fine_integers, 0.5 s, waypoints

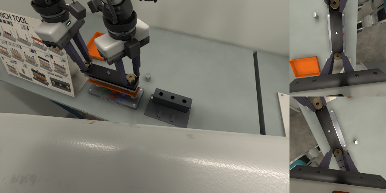R 388 79 171, 0 0 -100, 71 -70 0, 43. L 436 257 171, 0 0 -100, -99 17 0, 31. Base. Head 5 62. Camera 134 6 508, 47 4 -88, 9 -100 0
38759,7872,17141,28980,12096,-44,4293,43592,25703,17098,20273,-23958,4,3122,0,0,0,870,10834

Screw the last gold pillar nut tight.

38733,7853,17147,27081,15892,-40,4292,43603,25702,17095,16772,-26526,-2,2127,0,2,3,873,10827
